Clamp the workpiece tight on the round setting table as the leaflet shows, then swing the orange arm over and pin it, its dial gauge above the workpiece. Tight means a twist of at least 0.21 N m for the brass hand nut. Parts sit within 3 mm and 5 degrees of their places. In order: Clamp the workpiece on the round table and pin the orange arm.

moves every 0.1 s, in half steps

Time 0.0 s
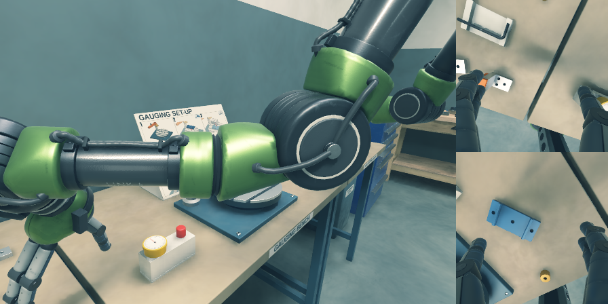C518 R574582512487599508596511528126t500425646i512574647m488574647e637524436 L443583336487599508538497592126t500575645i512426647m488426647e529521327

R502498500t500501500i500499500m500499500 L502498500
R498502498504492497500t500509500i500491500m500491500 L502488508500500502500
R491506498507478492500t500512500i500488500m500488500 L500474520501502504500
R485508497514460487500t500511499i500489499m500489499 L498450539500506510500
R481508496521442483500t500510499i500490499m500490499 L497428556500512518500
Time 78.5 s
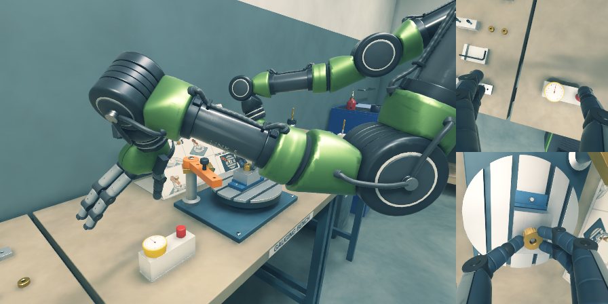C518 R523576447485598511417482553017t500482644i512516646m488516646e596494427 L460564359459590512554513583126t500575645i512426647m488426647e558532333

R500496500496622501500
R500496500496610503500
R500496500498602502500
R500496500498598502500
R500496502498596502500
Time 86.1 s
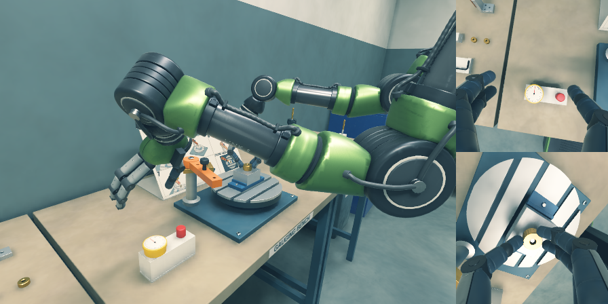C518 R522575448514599499599486495022t500479644i512516646m488522647e615516422 L467561371457587525563509577097t500558646i512444647m488444647e563534334

R515436505507496503500t500490501i500514500 L558472592527538511500t500489500i500511500m500511500
R530422514511490506500t500494501i500510501 L557470594527538511500t500489500i500511500m500511500
R553418530519482510500 L557470594529538510500t500489500i500511500m500511500
R576422541523474513500t500500501 L559472596529538510500t500489500i500511500m500511500
R594434550528470517500 L559474596529538512500t500489500i500512500m500512500
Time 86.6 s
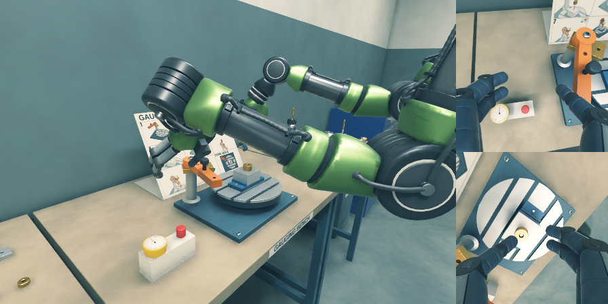C518 R528561452508599509600492502039t500471645i512527646m488527647e622521421 L478556391462577551581502558064t500541646i512460647m488460647e568535336

R605444553530468518500 L559476594527538513500t500496500i500503500m500503500
R610454559532466518500 L559484594527538513500t500493499i500506499m500506499
R610460559532466518500 L556496592525536511500t500496500i500504500m500504500
R611468560532466518500 L547520576520528508500t500494499i500505499m500505499
R613472562532468518500 L534542556513518505500t500486497i500511498m500511498
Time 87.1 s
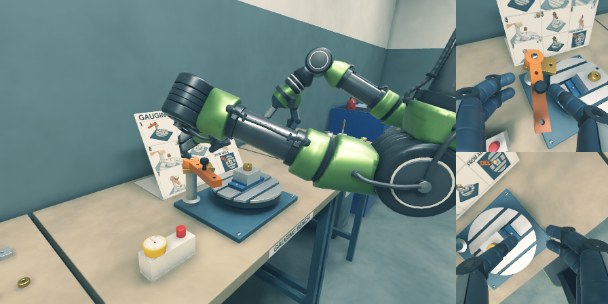C518 R549551464490595530597502525039t500471646i512527646m488528647e644532418 L489554411472563572593500536045t500532646i512469647m488469647e570535338

R614476564532468518500 L521554530t500497500i500502500m500502500
R613478562532468518500 L511554514t500502501
R613480562532468518500 L507536503
R614484564532468518500
R614486564532468518500 L502506500
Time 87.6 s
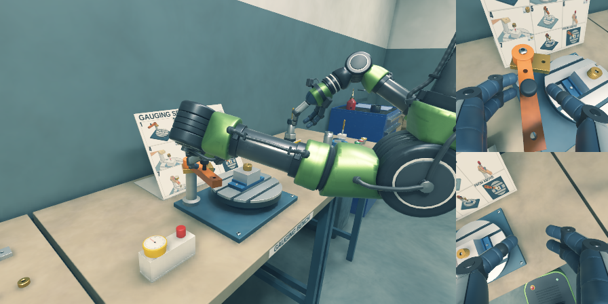C518 R572546478469583546588506548039t500471646i512527646m488528647e665537411 L492563415474560576595500532041t500529646i512472646m488472646e571536338

R612490566532468518500
R612492566532468518500
R610496567532468518500
R608502567532468518500
R599510565530470516500 L502498498
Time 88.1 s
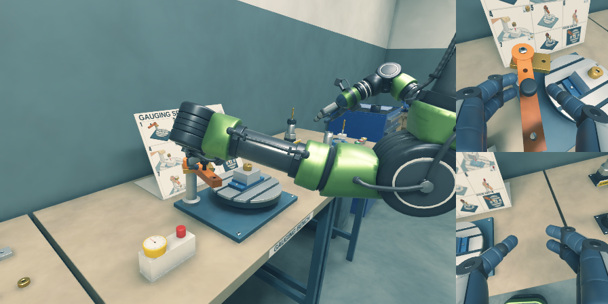C518 R594545492448567553573504568039t500471646i512527646m488528647e674538402 L492563415474560575595500533041t500530646i512472646m488472646e571536338

R579522557523478513500
R556528543514486509500
R532522526
hold
R507502503502500500500
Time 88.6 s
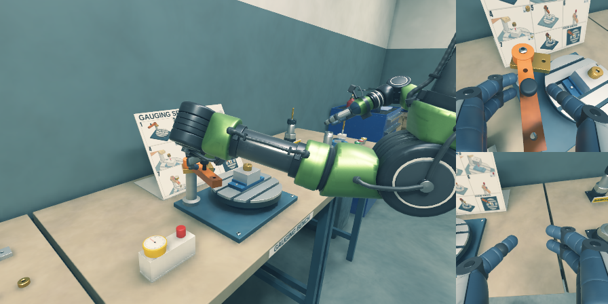C518 R605549501438557553565501576039t500471646i512527646m488528647e673538403 L492563415474560575595500533041t500530646i512472646m488472646e571536338

R502500500
hold
hold
L500498498t500491500i500508500m500508500
Lt500488500i500512500m500512500
L499500496502500500500t500488500i500512500m500512500
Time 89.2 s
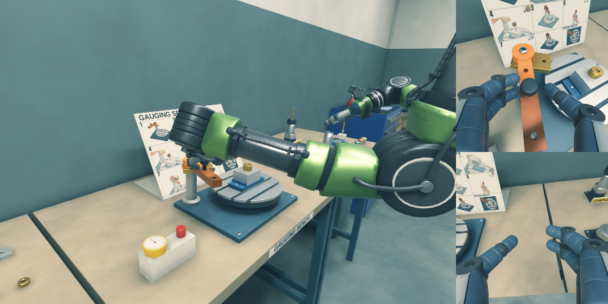C518 R605549501438557553565500576039t500471646i512527646m488528647e673538403 L492563415474560575595500533028t500523646i512477647m488477647e571535338

Lt500496499i500502500m500502500
Lt500490496i500507498m500507498
L502498500t500490495i500508497m500507497
L507498503500494500500t500493497i500506498m500505498
L513498505500484500500t500492497i500508497m500503499
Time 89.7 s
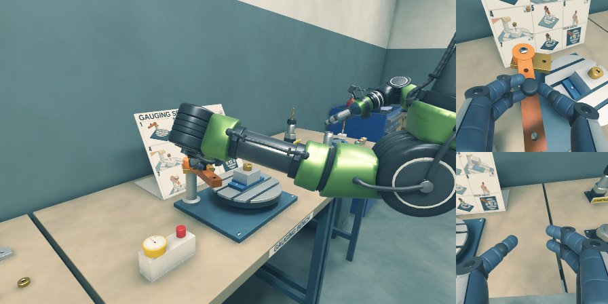C518 R605549501438557553565500576039t500471646i512527646m488528647e673538403 L492563415473560576594500533014t500515644i512482646m488486645e571536338

L523498512500474500500t500492497i500509497m500504499
L530498518500466500500t500491497i500511496m500506498
L534498526500458500500t500490496i500513495m500508497
L537498529500454500500t500489496i500514495m500509497
L535498531500452500500i500515495m500510497
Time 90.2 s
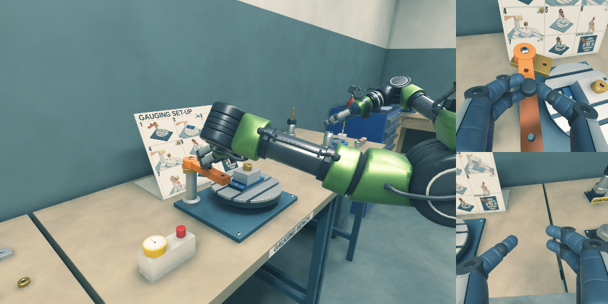C518 R605549501438557554565500576039t500471646i512527646m488528647e673538403 L496563419456560567584500555013t500513643i512482646m488486645e583537334

L531498532500452500500
L530498535502452500500i500514495
L528498535502452500500t500490496m500509497
L524498538502452502500
L523498540500452502500
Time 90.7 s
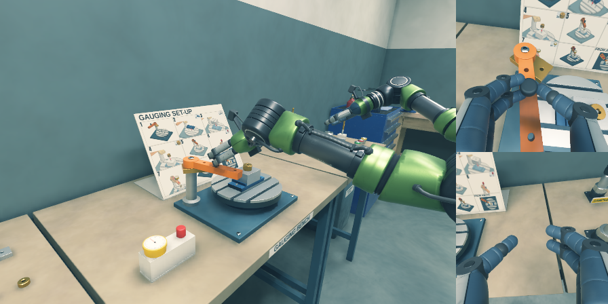C518 R605549501438557554565500576039t500471646i512527646m488528647e673538403 L501563425437561547560500580013t500513643i512482646m488486645e592538330

L519498541500454502500t500491497i500513495m500508497
L517498543502454500500
L513498544502454500500
L511498545502452502500
L508498545502452502500
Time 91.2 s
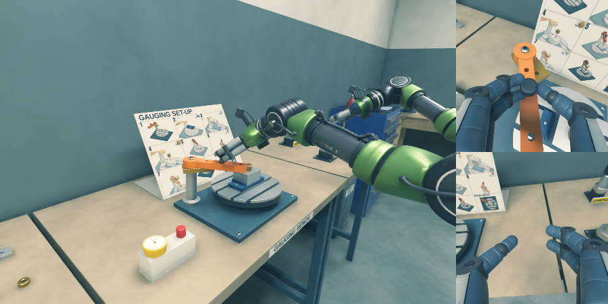C518 R605549501438557554565500576039t500471646i512527646m488528647e673538403 L503563433424561523530501595013t500514644i512482646m488486645e589538333

L504498546502452502500t500492497m500507497
L501498545502454502500
L498496541502456502500i500512495
L497496535502464500500
L498496527500472500500i500513495
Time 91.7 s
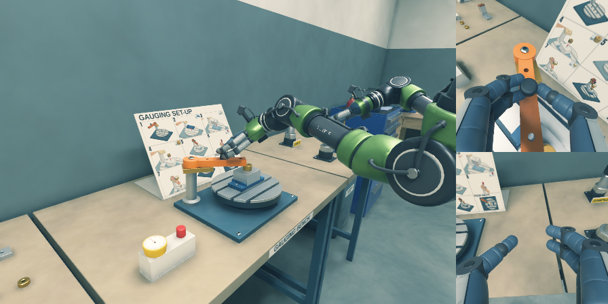C518 R605549501438557553565500576039t500471646i512527646m488528647e673538403 L503563440420560501501500600013t500514644i512482646m488486645e584536345

L499496516500482500500
hold
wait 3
Lt500494498i500510497m500506498
L504494499t500498499i500504499m500502499
L504492499t500501500i500499500m500499500
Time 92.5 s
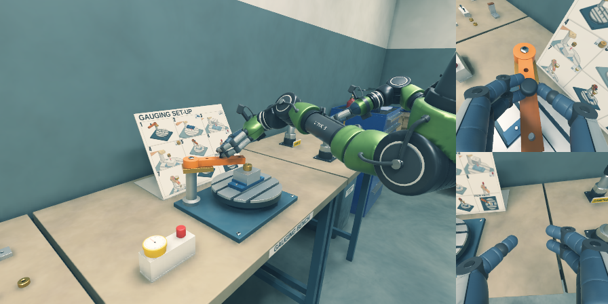C518 R605549501438557553565500576039t500471646i512527646m488528647e673538403 L502563443421561493491500600014t500514644i512481647m488486645e582536350

L502490500t500502500i500498500m500498500
L502474500t500503500i500497500m500497500
L502458498t500504500i500497500m500496500
R502498498 L495442485502500498500t500512501i500491500m500490500
L487440468502498491500t500511501i500493500m500490500
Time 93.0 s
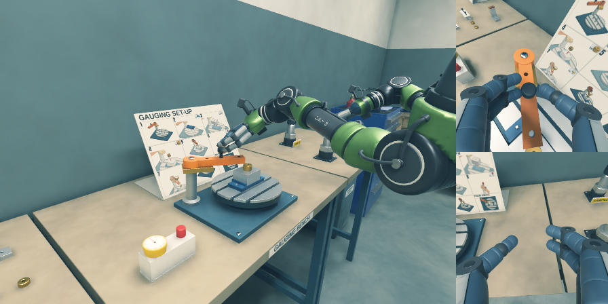C518 R606549501438557553565500576039t500471646i512527646m488528647e673538403 L503557442421561493491500600026t500520644i512476647m488478646e582535350

L476456436502494479500t500509501m500492501
L465474411504490469500m500497501
L459492394504488460500
L458506388505488458500
L458516386505488456500
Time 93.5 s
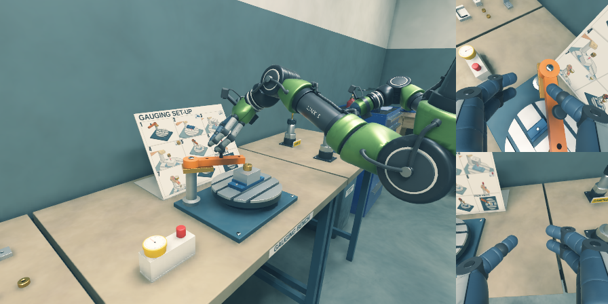C518 R605549501438557553565500576039t500471646i512527646m488528647e673538403 L497553428434574491486500599041t500529645i512471647m488471647e581536345

L456524389505488456500
L457530391505486456500
L457536393505486456500
L459542392505486456500
L460548396505488454500
